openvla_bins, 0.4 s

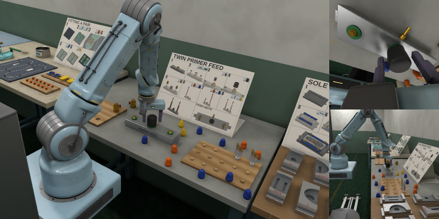R -81 41 1168, -7 88 47, 99 -1 15, 56. Base. Camera 662, 7 -88 -47

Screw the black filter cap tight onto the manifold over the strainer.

130 132 123 132 76 100 198 128 128 128
